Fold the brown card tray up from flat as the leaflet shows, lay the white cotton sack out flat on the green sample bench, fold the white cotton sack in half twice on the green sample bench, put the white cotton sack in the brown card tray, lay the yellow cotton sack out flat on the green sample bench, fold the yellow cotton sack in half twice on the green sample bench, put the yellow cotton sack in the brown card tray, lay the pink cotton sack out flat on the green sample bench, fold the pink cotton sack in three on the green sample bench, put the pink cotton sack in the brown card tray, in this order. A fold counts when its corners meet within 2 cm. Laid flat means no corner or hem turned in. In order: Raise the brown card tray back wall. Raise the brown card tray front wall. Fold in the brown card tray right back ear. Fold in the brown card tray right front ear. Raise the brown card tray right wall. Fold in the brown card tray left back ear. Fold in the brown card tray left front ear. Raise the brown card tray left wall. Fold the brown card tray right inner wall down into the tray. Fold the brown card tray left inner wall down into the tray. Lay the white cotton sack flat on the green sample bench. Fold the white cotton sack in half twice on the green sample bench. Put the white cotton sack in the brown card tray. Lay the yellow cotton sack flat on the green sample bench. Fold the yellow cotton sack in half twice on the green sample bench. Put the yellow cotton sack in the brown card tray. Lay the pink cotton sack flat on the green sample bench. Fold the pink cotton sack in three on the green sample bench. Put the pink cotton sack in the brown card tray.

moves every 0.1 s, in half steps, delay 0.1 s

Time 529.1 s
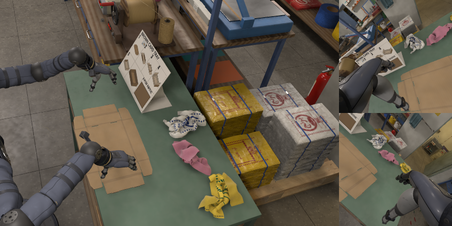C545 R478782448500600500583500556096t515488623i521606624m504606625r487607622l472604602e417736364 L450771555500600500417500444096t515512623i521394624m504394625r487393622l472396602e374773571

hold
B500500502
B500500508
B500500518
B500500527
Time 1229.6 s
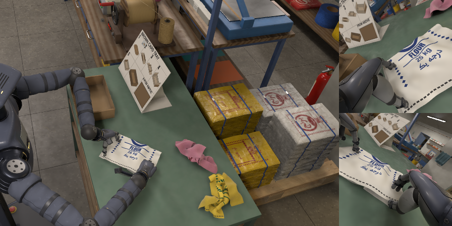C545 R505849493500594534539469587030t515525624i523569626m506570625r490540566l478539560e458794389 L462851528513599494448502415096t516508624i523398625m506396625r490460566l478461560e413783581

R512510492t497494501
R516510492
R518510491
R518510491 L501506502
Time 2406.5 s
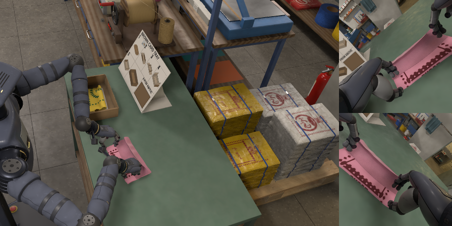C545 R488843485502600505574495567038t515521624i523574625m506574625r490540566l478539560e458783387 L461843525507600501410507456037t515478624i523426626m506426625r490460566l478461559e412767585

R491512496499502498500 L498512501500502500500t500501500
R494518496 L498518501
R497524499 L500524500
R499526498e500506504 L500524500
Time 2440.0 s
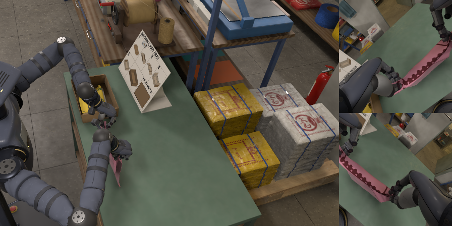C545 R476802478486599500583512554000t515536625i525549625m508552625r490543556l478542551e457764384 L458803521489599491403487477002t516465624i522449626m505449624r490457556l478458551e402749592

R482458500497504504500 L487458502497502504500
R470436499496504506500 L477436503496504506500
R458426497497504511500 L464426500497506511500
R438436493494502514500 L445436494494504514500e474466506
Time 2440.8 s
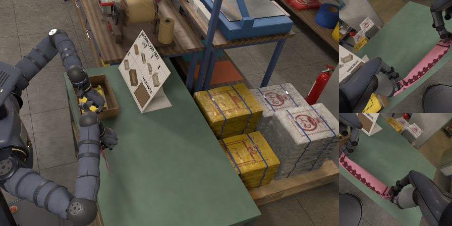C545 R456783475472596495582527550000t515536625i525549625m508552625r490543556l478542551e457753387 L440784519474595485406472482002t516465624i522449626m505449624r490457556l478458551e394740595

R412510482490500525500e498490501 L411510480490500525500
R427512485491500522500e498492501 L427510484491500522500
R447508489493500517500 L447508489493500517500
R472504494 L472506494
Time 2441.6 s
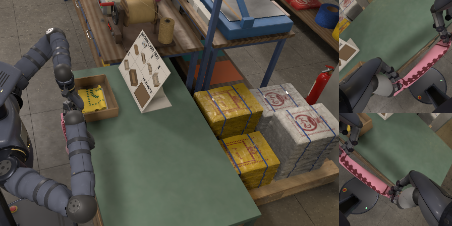C545 R434784470453587487575547547000t515536625i525549625m508552625r490543556l478542551e457750388 L417785514455587478414452485001t516465624i522449626m505449624r490457556l478458551e391741598

hold
Li498513495
hold
hold
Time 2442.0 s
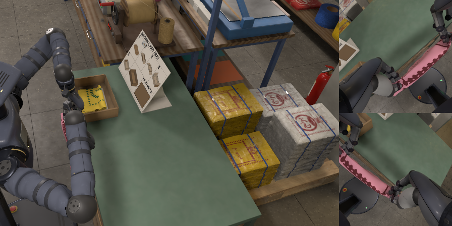C545 R434784470453587487575547547000t515536625i525549625m508552625r490543556l478542551e457750388 L417785514455587478414452485001t516465624i522448626m505449624r490457556l478458551e391741597

Lt502475490
hold
hold
hold
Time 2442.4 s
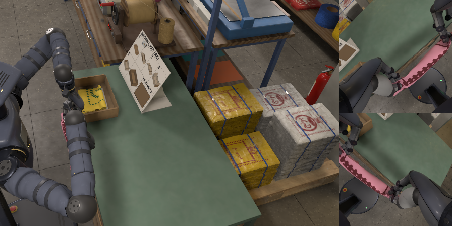C545 R434784470453587487575547547000t515536625i525549625m508552625r490543556l478542551e457750388 L417785514455587478414452485001t516465624i523449626m505449624r490457556l478458551e391741597

hold
hold
hold
hold
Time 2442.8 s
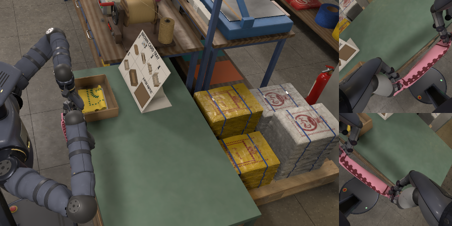C545 R434784470453587487575547547000t515536625i525549625m508552625r490543556l478542551e457750388 L417785514455587478414452485001t516465624i523449626m505449624r490457556l478458551e391741597

hold
hold
hold
hold
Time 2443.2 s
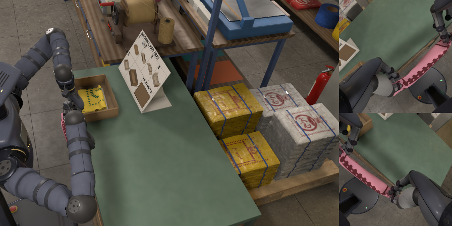C545 R434784470453587487575547547000t515536625i525549625m508552625r490543556l478542551e457750388 L417785514455587478414452485001t516465624i523449626m505449624r490457556l478458551e391741597

hold
hold
hold
hold
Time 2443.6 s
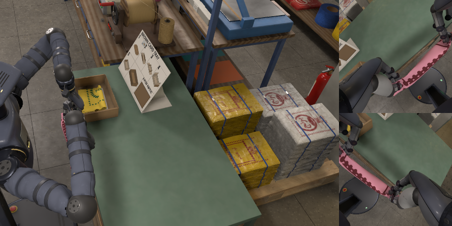C545 R434784470453587487575547547000t515536625i525549625m508552625r490543556l478542551e457750388 L417785514455587478414452485001t516465624i523449626m505449624r490457556l478458551e391741597

hold
hold
hold
hold
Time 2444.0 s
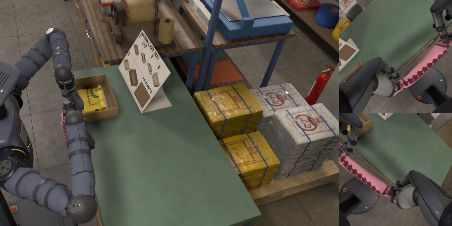C545 R434784470453587487575547547000t515536625i525549625m508552625r490543556l478542551e457750388 L417785514455587478414452485001t516465624i523449626m505449624r490457556l478458551e391741597

R500518500499500503500 L500518500499500503500e501504502
R500542500 L500540500e505514504
R500566500498500505500 L500564500498500505500e508530507
R500582500498500505500 L500582500498500505500
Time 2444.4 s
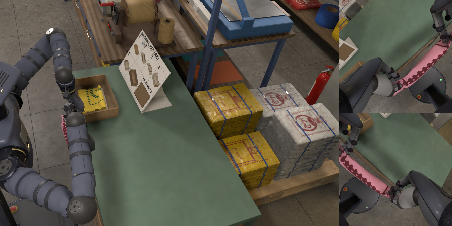C545 R434788470452587487574548547000t515536625i525549625m508552625r490543556l478542551e457752388 L417789514454586478414451485001t516465624i523449626m505449624r490457556l478458551e391742598

R503588501498500505500 L501588502498500505500
R505586502 L504586503
R519576506501500497500 L517578507501500497500
R536566513504500491500 L534566514503500489500
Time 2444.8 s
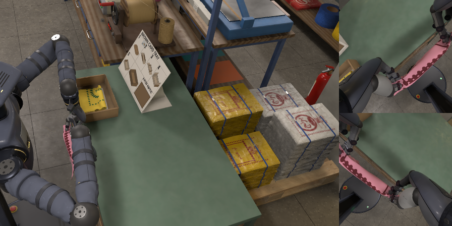C545 R434804471448584485572552546000t515536625i525549625m508552625r490543556l478542551e458762387 L418805514451584476416447486001t516465624i523449626m505449624r490457556l478458551e394752599

R551558521507500483500 L551558521507500483500
R560552525509500478500e503518505 L560552525507500478500e503516501
R565546525509500478500 L563548526509500478500e504516500
R567544526509500478500 L566544527509498478500e506520499
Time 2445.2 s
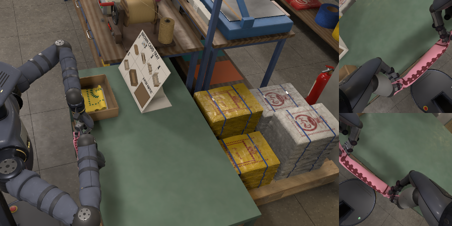C545 R445820475457590489577542548000t515536625i525549625m508552625r490543556l478542551e459768388 L428821518460589480411457485001t516465624i523449626m505449624r490457556l478458551e395759600

R570540527509502478500 L570540527509500478500
R573534528509502478500 L574536530509500478500
R575530529510500479500 L574532532508500480500
R576530531508500480500 L576530531508500480500
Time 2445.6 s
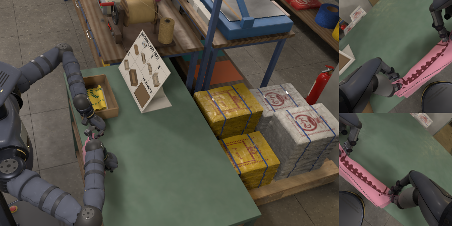C545 R461829481472596494582527550000t515536625i525549625m508552625r490543556l478542551e460773390 L444830525475596486406472482001t516465624i523449626m505448625r490457556l478458551e397764599

R576528531508500480500 L575530529508500480500e511514495
R576528531508500480500 L575528529508500480500
R578526530508500480500 L576526531508500480500
R578524530508502480500e509512522 L579524532505500479500
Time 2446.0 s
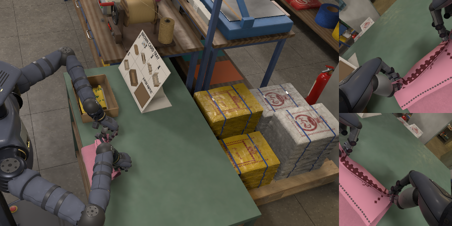C545 R478836487485599500585513552000t514537625i525549625m508552625r490543556l478542551e462777394 L461837531488599491403486481001t516465624i523449626m505448625r490457556l478458551e400768598

R579520532508502480500 L579522532505500479500
R580516533508500480500e507508514 L579518532508498480500e517516485
R580516533509500482500e507520528 L579516532508498480500e521514480
R581516531508500480500e506524530 L579516532506500481500e519518484
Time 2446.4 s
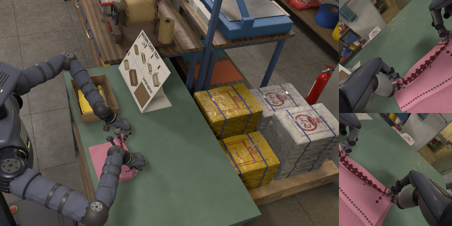C545 R495842494499600505585498552000t514537625i525549625m508552625r490543556l478542551e464780399 L478843538502600496402501481001t516465624i523449626m505448625r490457556l478458551e402772595

R581518531508502480500e506522533 L579518532506500481500e520524483
R576516531508502480500 L576518531508500480500e519526479
R563514526507500483500 L562514525507500483500e517526480
R545508518507500487500 L545510518504500487500e512520485
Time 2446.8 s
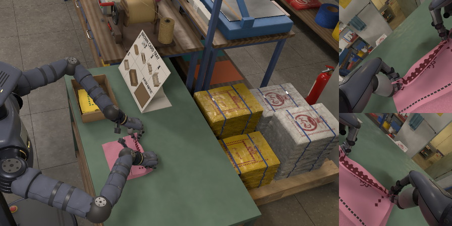C545 R513846501512599510584484551000t514537625i525549625m508552625r490543556l478542551e465785407 L495847545515599501403515482001t516465624i523448626m505448625r490457556l478458551e407777591

R524504508 L525504510e507510492
L509500504500498496500e500502500
L501500502m500511494
hold
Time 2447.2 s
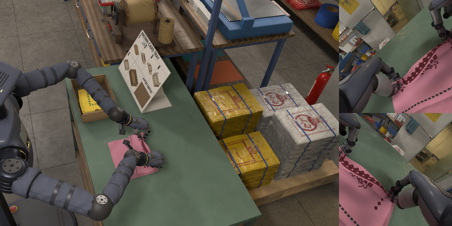C545 R519847503518598513583478551000t514537625i525549625m508552625r490543556l478542551e466787409 L502848547521598503404521482001t516464624i523448626m505448625r490457556l478458551e408779589

Rt503525490i495488495m497490495 Lt502477491m500510495
Rt502513495i498499499m498500498r500499502l500499501 Lt501488496i500502499m501500498r500501502l500501501
Rt501489500i500520502m500520501r500496504l501497503 Lt499511500i502481501m501480501r500502507l501502505
Rt501472500i499533501m500530500r500498508l501498507 Lt499527500i502466500m501467500r500502506l501503506
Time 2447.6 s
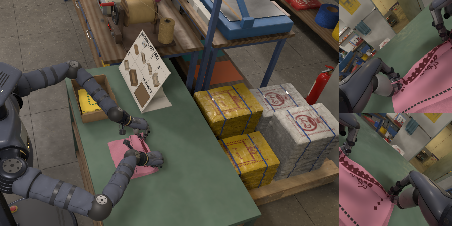C545 R519847503518598513583478551000t514537625i526549625m507553625r490543557l478541551e466787409 L502848547521598503404521481002t516464624i523448626m506447625r490458556l478458551e408779589

Rt501467500i499531500m499526500r500499507 Lt499532500i501467498m500471500l501502506
Rt500478499i498522498m498518499l500500504 Lt500521500i499481498m500482499r500500502l500501504
Ri499510499r500500502l500500502 Lm500494500r500500502l500500502
Lt500504500m500498500r500500502l500500502
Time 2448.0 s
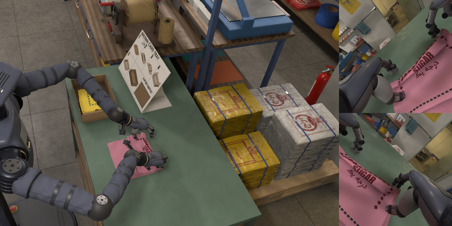C545 R519847503518598513583478551060t515508624i524583626m506583625r490540565l479539558e466787409 L502848547521598503404521481063t515491624i525413625m506414625r490460563l479461558e408779589

Rr500500501 Lr500500502
Lr500500502
Rt500500501 Lt499501500
hold
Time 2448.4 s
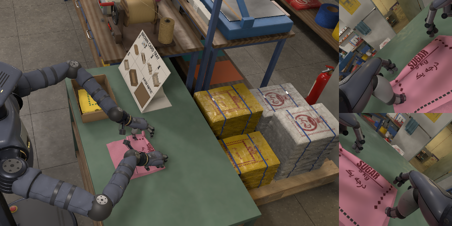C545 R519847503518598513583478551067t515506624i524588626m506587625r490540566l478539559e466787409 L502848547521598503404521481067t515494624i524413625m506412625r490460565l478461560e408779589

hold
hold
hold
L500500500501500502500
R503498501499500503500 L503500501499500503500
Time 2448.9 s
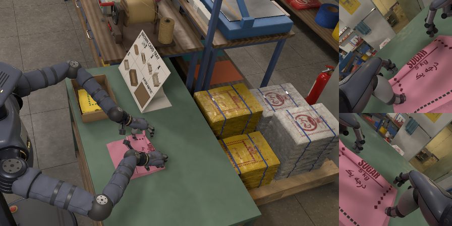C545 R519847503518598513583478551067t515506625i524588626m506587625r490540566l478539559e466787409 L502848547521598503404521481067t515494624i524413625m506412625r490460566l478461560e408779589

R503498501496500506500 L503498501496500506500
R503496501497500508500 L503496501497500508500
R503498501497500508500 L503496501497500508500t500499500
R503496501497500508500 L503498501497500508500
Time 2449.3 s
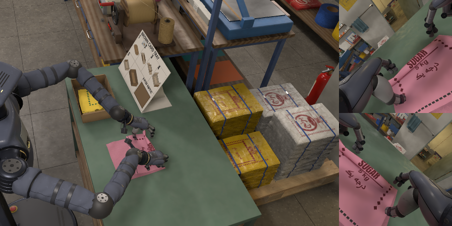C545 R519847503513598511584483551067t515506625i524588626m506587625r490540566l478539559e466786410 L502848547516599502403516481068t515495624i524413625m506412625r490460566l478461560e409778588

R503496501496500506500 L503496501496500506500
R503498501497500504500 L501498502497500504500
R500500500499500503500 L501498502499500503500
hold
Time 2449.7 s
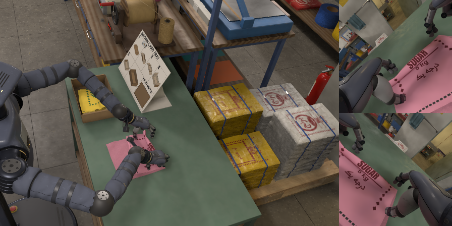C545 R520846503509599509585487551067t515506625i524588626m506587625r490540566l478539559e467784412 L502848548512599500403511481067t515494624i524413625m506412625r490460566l478461560e410777588

hold
hold
R495480498497500504500 L495480498499500503500
R487460493496500509500 L486460498497502508500
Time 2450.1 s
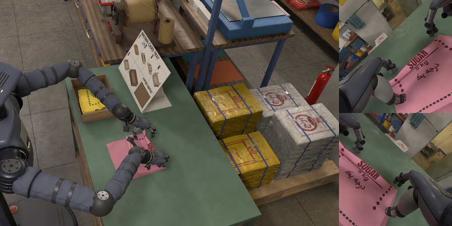C545 R520846503508599509585488551067t515506625i524588626m506587625r490540566l478539559e467784412 L502847547511599500402511481067t515494624i524413625m506412625r490460566l478461560e410777587

R469450480495498512500 L463450498497502511500
R450450463493496513500e494462458 L437450496496504513500e473454530
R436452450492496511500e489464447 L417452495497504515500
R431458443492494511500e484470443 L409458497498504514500
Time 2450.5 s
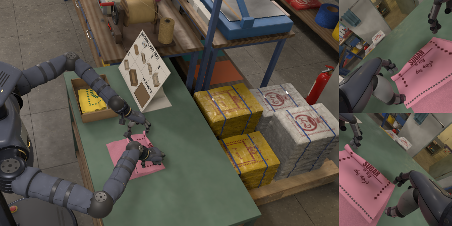C545 R513837499501600505585496553067t515506625i524588626m506587625r490540566l478539559e467778407 L495838547504600497402503482067t515494624i524413625m506412625r490460566l478461560e406769592

R428464442493494513500e481472440 L407462498498506514500
R428464442493494513500e479472441 L407464498497506515500
R426464443491494513500 L406462496497506515500
R429464444491494513500 L409462497498506514500
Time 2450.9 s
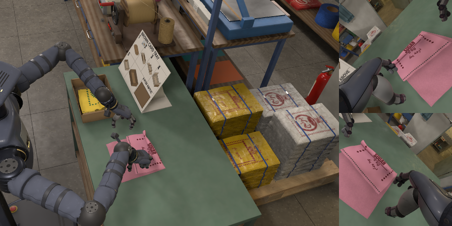C545 R495827485492600499582507557067t515506625i524588626m506587625r490540566l478539559e462771394 L472829546493600495401492486067t515494624i524413625m506412625r490460566l478461560e396762600

R443470455494496510500 L425470498499504512500
R459480467495498507500 L447480498498504510500
R478490484 L472490498
R495496496
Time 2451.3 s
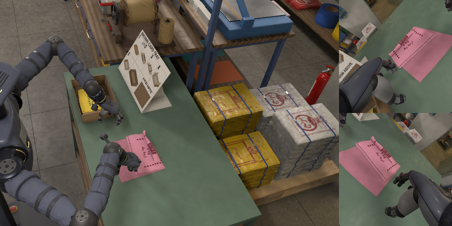C545 R484822476486599495580514558067t515506625i524588626m506587625r490540566l478539559e457768385 L457822546486599495402485490067t515494624i524413625m506412625r490460566l478461560e386758605

hold
hold
R509506509500492500500t500502500i500497500m500496501 L508506480501506502500t500496500i500505500m500504500
R521514519498486501500t500508500i500496500m500495501 L517514458501514502500t500495500m500505500
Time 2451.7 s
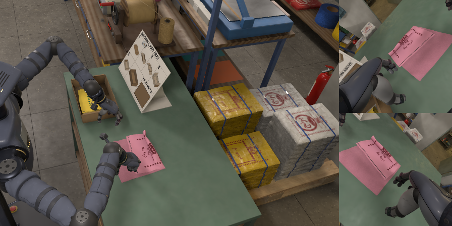C545 R484822476486599495580515558067t515506625i524588626m506587625r490540566l478539559e457768384 L457823546485599495402484490067t515494624i524413625m506412625r490460566l478461560e386758606

R537524528497480499500i500496500m500495500 L527522434503524501500t500495500i500505500m500505500e557502466
R546530537497474499500t500503500i500496500m500495500 L534528417502530499500t500495500i500504500m500505500e569502454
R548530541497472499500t500503500i500496500 L537532409500532500500t500499500i500501500m500501500
R548530541499472498500i499498500m500498500 L534532408503534501500t501488499i499506500m500506499r500500499l501500498
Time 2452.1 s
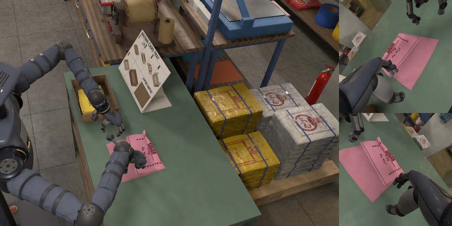C545 R492827483487599490569516571054t515512625i524582626m506580626r490540566l478539559e461770391 L463828530483599499402483509054t515488624i524419625m506419625r490460566l478461560e397759598

R547530539499470498500t501518497i499492499m500492498r500500498l501500499e520508548 L534530408502534499500t500498500i500502500m500502500r500500501l501500500
R547530539499470498500t500504499i500497499m500497499r501500500l501500500e518512554 L534528408502532499500t501489499i500507500m500507499r500500499l500500499
R548528541499472498500t500497500i501500500m501502500r500500501e517516554 L535530410500532500500t500504500i500499500m500499500r500500501l500500501
R544530538499474498500i500503500r500500501l500500501 L534530413500532500500i500498500m500498500e550522434
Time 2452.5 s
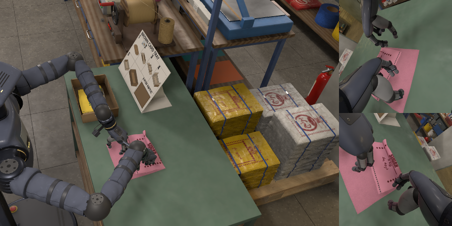C545 R503833492490599486551517584039t516522624i524577625m506575624r490540565l479539559e465773402 L470834510483598505407482533041t515480624i524424625m506424625r490460565l479461559e412763585

R532530528499480498500e508522543 L525532434500524500500
R521530519499486498500t500498500m500501500 L515528459501514497500
R508534507 L504532482
R502530504 L503528496499502498500
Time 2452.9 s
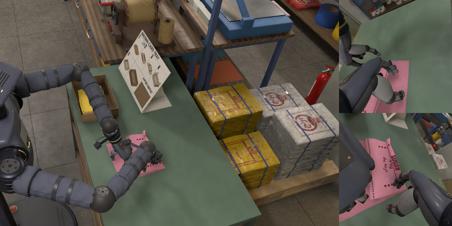C545 R509840497492598484539518590050t515515624i523579625m507579625r490540566l479539560e468777412 L475841498484598508414482547050t515485624i524421625m506421625r490460566l479461560e421768573

R500532500 L498530501
R500532500 L498530501500500500500
R500526500 L500524500
R500518500 L500516500
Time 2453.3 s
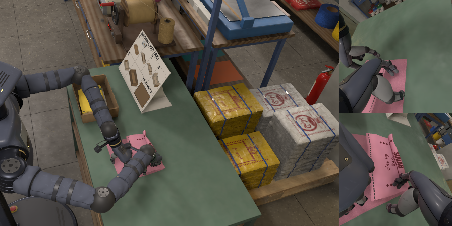C545 R510847497492598484540518590050t515515624i523579625m507580625r490540566l479539560e468781414 L475848498484598508414482547050t515486624i524421625m506421625r490460566l479461560e421772572

R500510500 L500508500
hold
L498500501
hold
hold
